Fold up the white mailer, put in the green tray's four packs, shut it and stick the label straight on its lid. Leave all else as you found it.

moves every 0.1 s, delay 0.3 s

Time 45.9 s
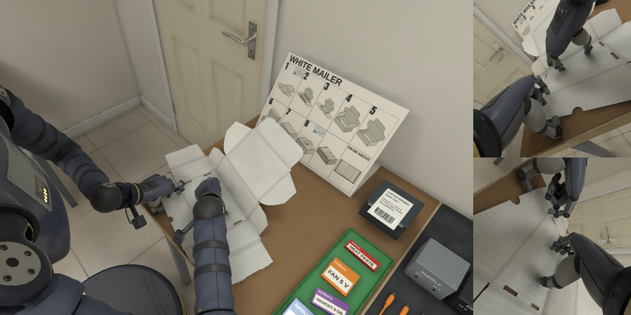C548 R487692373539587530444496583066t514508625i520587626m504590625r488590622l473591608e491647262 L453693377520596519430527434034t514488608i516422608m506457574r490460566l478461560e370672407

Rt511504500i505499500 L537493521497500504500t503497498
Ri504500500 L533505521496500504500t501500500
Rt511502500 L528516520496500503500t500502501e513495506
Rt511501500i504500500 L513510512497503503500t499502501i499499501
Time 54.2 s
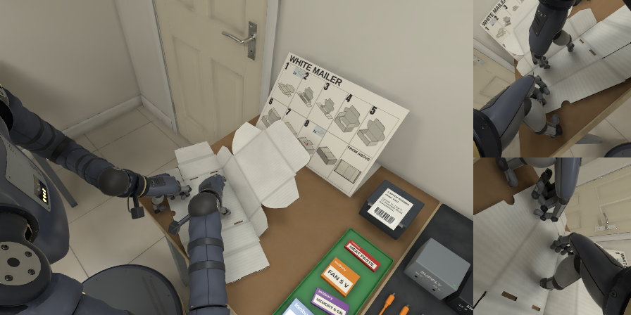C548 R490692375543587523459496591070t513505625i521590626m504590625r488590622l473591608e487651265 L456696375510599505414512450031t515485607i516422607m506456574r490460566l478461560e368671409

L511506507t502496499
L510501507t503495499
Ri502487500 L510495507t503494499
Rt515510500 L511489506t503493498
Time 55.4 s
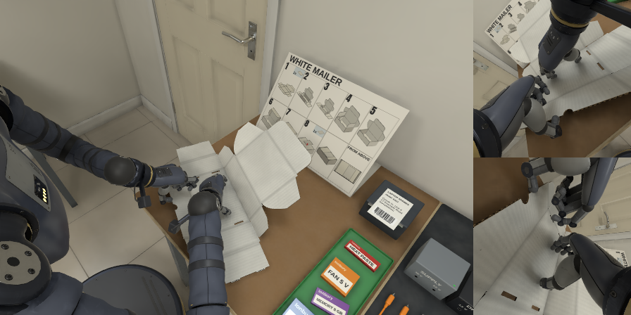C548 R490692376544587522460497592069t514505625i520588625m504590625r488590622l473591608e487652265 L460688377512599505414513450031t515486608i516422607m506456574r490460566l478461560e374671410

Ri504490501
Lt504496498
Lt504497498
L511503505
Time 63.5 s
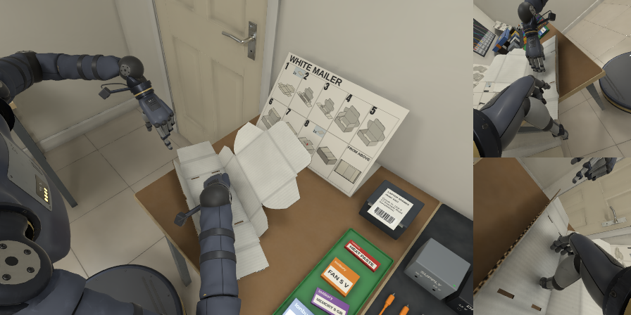C548 R491692376532593517461497592068t514506624i521589625m504590625r488590622l473591608e491648268 L440671422500600500431500572071t515513623i515396624m506456574r490460566l478461560e348625450

hold
Rt509496500
hold
Rt509496500
hold
Rt509495500
Ri502505500 L501504498500501501500
L495512488500504501500
Rt509495500i502505501 L490521481500507500500
L493531487500505500500
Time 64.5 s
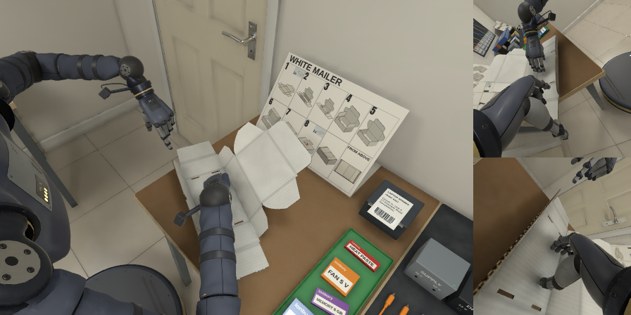C548 R491692376532593517461497592069t514506624i521589625m504590625r488590622l473591608e491648268 L440671422500600500431500573071t515513623i515396624m506456574r490460566l478461560e348625450

Rt509494500i502506500 L499534496
L502523501
L505509503
L516500507
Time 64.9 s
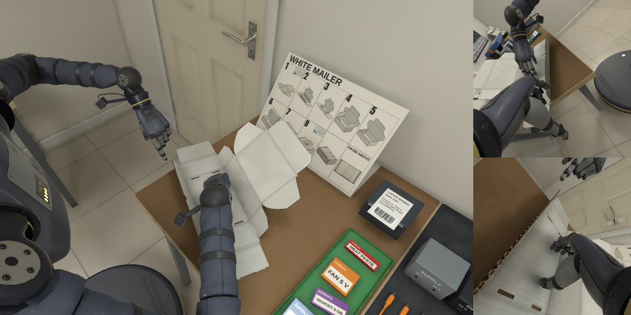C548 R491692376532593517460497592068t514506624i521588626m504590625r488590622l473591608e491648268 L436679416500600500436500577071t515513623i515396624m506456574r490460566l478461560e346627449

Rt509494500i503507499 L528497511
Rt509493500 L534494508
Ri503507499 L534494501i500498499
L533497492i500497499
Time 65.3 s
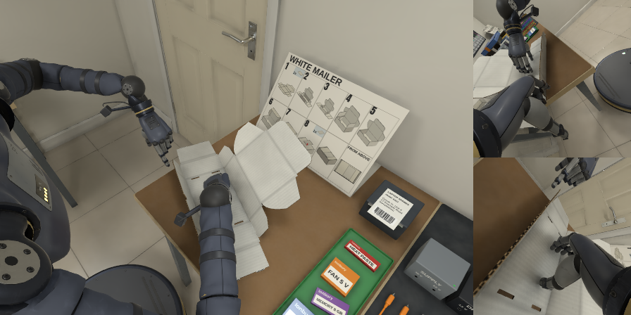C548 R491692376532593517460497592069t514505624i521588626m504590625r488590622l473591608e491648268 L440684417500600500436500577071t515513623i515396624m506456574r490460566l478461560e351632448

L531501486i500495498e530509498
Ri503508499 L527505479i500493497
L521508475i500493497
Rt509492500 L510509471
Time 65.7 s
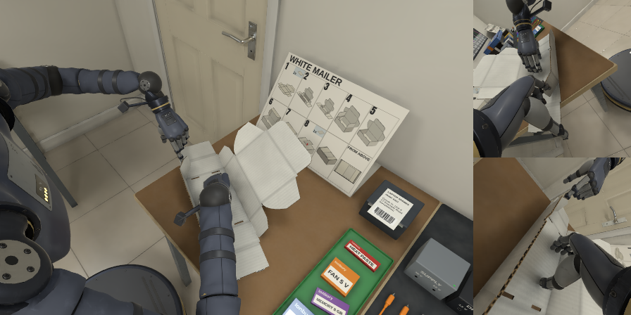C548 R491692376532593517461497592069t514505625i521589625m504590625r488590622l473591608e491648268 L453682416500600500436500577070t515513623i515399625m506456574r490460566l478461560e365637447

Rt509493499i502504500 L500510470i500492497
L491511472i500492497
Rt509493499i502502500 L486511477
Ri502502501 L490507488i501496498
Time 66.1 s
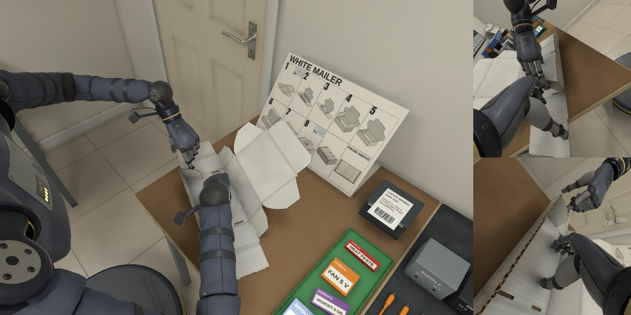C548 R491692376532593516461498592071t514505625i522592625m504590625r488590622l473591608e491648268 L459684405500600500436500577071t515513623i515397624m506456574r490460566l478461560e370641444

Rt509493500i501501501 L500500500
Ri501500501 L513485515i501500500
L521472526i501499500
Ri501500500 L520467532500498501500i501500500
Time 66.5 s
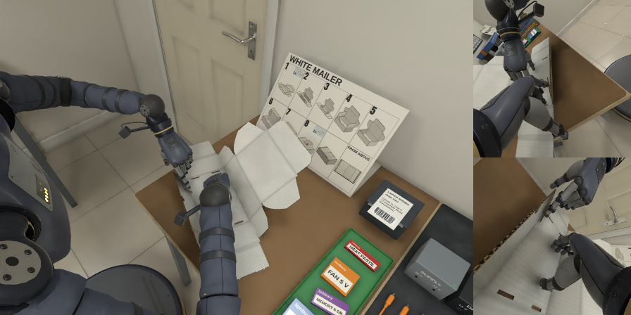C548 R491692376532593517460497592072t514504624i522592625m504590625r488590622l473591608e491648268 L454687397500600500436500577074t515513623i515390622m506456574r490460566l478461560e367642444

Ri501499500 L516472535500495501500i500501500
L516485543500492500500
L518497549500490500500
Rt510494500i502498500 L519504551500488501500
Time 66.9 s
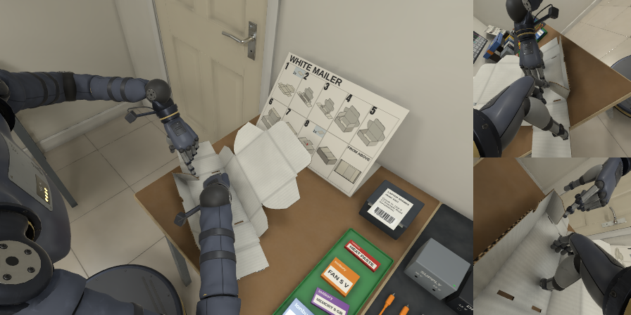C548 R491692376532593517460497592072t514504624i521592626m504590625r488590622l473591608e491648268 L461676408500600500434500576073t515513623i516393623m506456574r490460566l478461560e372637447

L521506549500488500500
Ri502498500 L527513542501488500500
Rt510495501i502497501 L534520533501489500500
Rt511495501 L537524519501491500500
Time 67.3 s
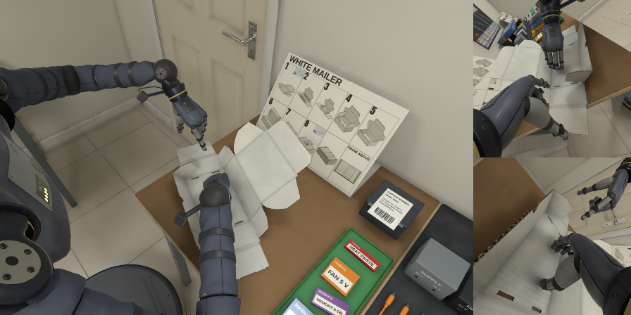C548 R491692376532593517460497592072t513504624i521591625m504590625r488590622l473591608e491648268 L467674428499600499424500565072t515513623i515394623m506456574r490460566l478461560e374635448

Ri502497501 L534523505501493500500
Ri501496500 L526518489
L517512481
L509507487
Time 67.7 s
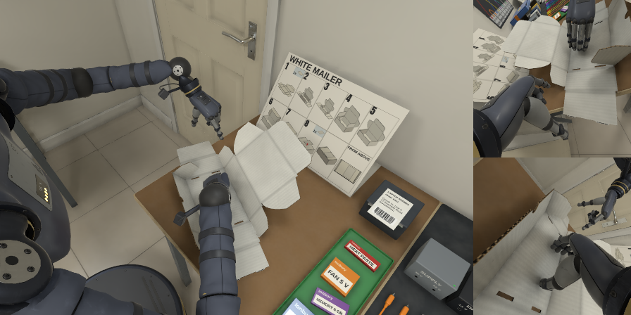C548 R490692376532593517460497592072t514504625i521591625m504590625r488590622l473591608e491648268 L479680439500600499416500554072t515513623i515394623m506456574r490460566l478461560e383637445

Rt510496499 L504504495500499500500
Ri501496501
Ri501495501 L503501500
Rt510497500 L503501500
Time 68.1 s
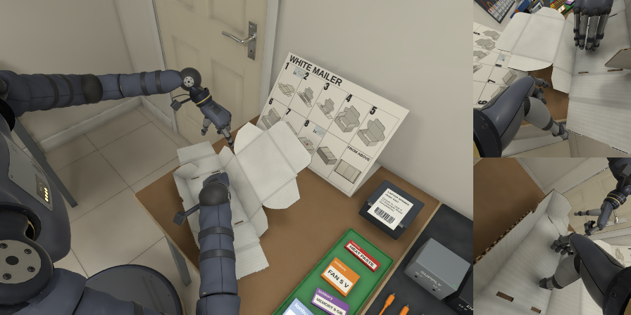C548 R490692376532593516460498592072t514503625i521591625m504590625r488590622l473591608e491648268 L486685434500600500414500551072t515513623i515394623m506456574r490460566l478461560e389639442

hold
L501502501
Ri502494500
Rt510498500
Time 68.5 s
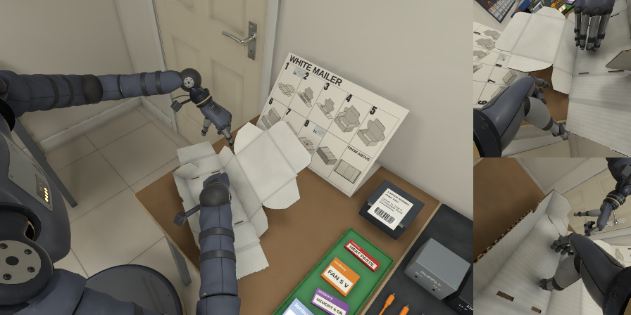C548 R490692376532593517460497592072t514503624i521591625m504590625r488590622l473591608e491648268 L486685434500600500414500550072t515513623i515394623m506456574r490460566l478461560e389639442

Ri501493501
hold
Rt510499501
Ri501492501
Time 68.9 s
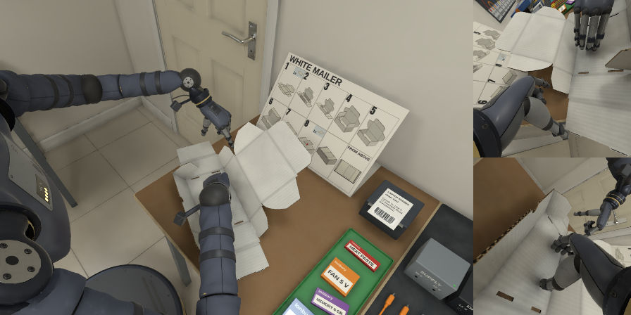C548 R491692376532593517460497592072t514503624i521591625m504590625r488590622l473591608e491648268 L486685434500600500414500550072t515513623i515394623m506456574r490460566l478461560e389639442

L497500497
L486498491
Rt510500500 L480494485e477497508
Ri501492500 L482491481
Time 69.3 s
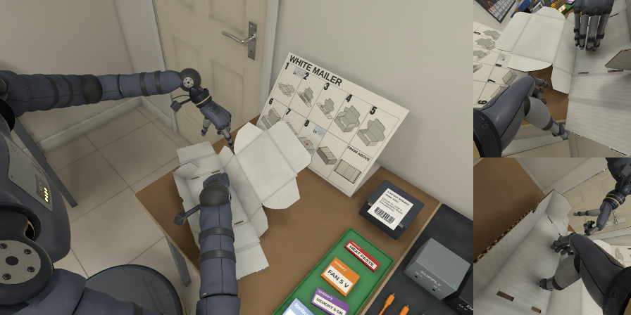C548 R490692376532593517460497592072t514503624i521590626m504590625r488590622l473591608e491648268 L485685433500600500414500550072t515513623i515394623m506456574r490460566l478461560e388639442

L486492476i501501501
Ri501491500 L491495472
Rt511501501 L497500470
L502505469i502499500
